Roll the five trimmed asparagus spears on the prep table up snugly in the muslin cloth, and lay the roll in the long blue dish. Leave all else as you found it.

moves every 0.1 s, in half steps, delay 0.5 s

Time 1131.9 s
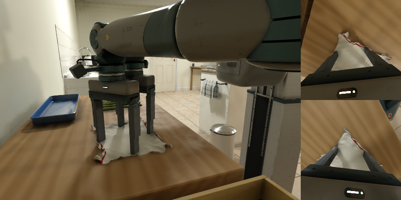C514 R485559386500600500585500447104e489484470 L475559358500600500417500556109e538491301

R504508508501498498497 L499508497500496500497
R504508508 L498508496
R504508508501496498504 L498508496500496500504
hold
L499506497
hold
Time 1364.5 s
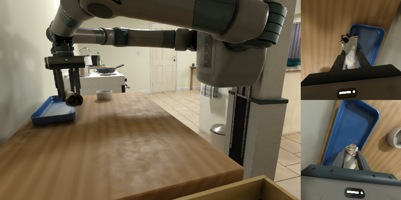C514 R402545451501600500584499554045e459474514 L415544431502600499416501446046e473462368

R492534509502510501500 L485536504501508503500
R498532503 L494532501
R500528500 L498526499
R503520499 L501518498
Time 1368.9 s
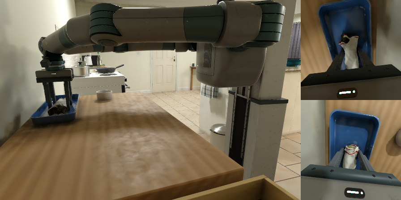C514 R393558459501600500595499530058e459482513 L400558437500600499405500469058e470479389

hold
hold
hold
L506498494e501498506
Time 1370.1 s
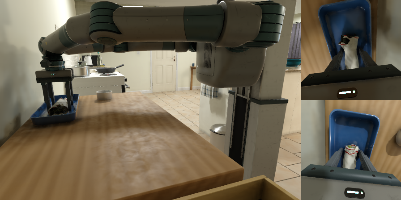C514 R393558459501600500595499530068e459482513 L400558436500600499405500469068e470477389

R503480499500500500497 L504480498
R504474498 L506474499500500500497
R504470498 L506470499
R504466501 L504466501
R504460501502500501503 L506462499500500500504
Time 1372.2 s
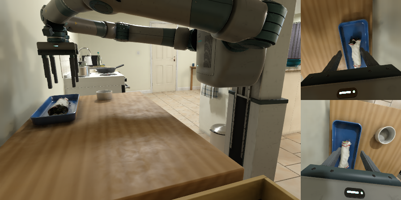C514 R400529464500600500595500530080e462466523 L410530431499600499405499469076e473459375

R574462530 L570468431499500497497
R578464531499500497505 L572470428
R583466534e529478558 L578474422e543478411
R588464534501500498497 L583476418e549482405
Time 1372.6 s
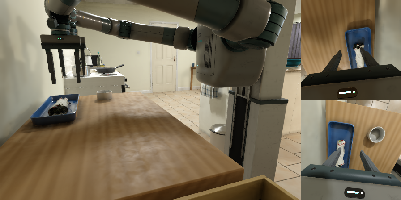C514 R409522467500600500595500530077e464462531 L418525423499600499405499470077e476453362

R591466537 L590480416e555484402
R597466538 L595482412e561490401
R603468540 L597486408501500498505e567494400
R597470536 L588488419
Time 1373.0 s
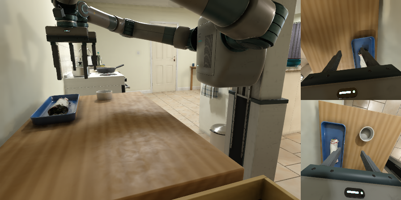C514 R421516473500600500595500530082e468459542 L430520412499600499405499470078e482448347

R567480523 L560492446499500497497
hold
hold
L501500498
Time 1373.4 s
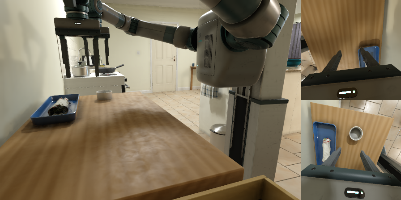C514 R436511479500600500595500530079e475455553 L445517398499600499405499470078e492445331

hold
hold
hold
L504498501500500500504
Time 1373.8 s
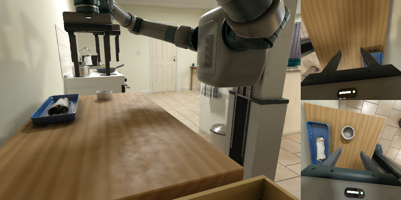C514 R447507483500600500595500530079e480453560 L454515389500600499405500470078e501444319

hold
L502500501500500500497
hold
hold
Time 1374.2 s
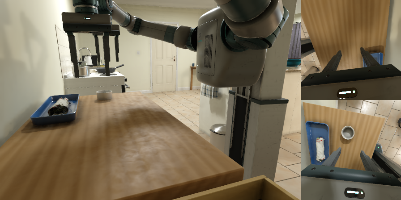C514 R447508483501600500595499530079e480453560 L454516389501600499405500470078e501444319

L503498499
hold
hold
L500498500
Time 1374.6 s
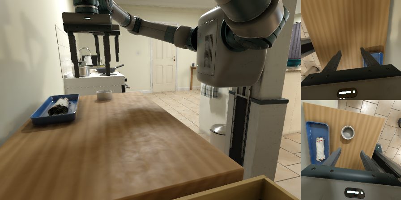C514 R446508483501600500595499530079e480453560 L454516389501600499405500470079e501444319

hold
L502498501
hold
hold
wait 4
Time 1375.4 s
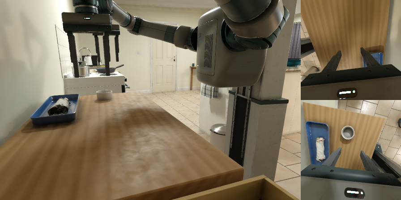C514 R447508483501600500595499530079e480453560 L454516389501600499405500469079e500444319

hold
hold
hold
hold
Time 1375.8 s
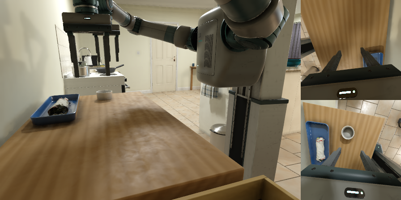C514 R447508483501600500595499530079e480453560 L454516390501600499405500470079e500444319

hold
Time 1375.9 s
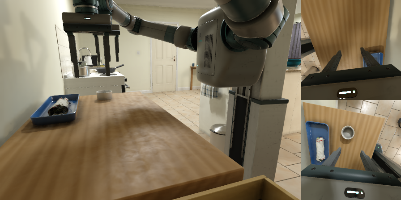C514 R447508483501600500595499530079e480453560 L454516390501600499405500470079e500444319

hold
hold
hold
hold
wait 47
done
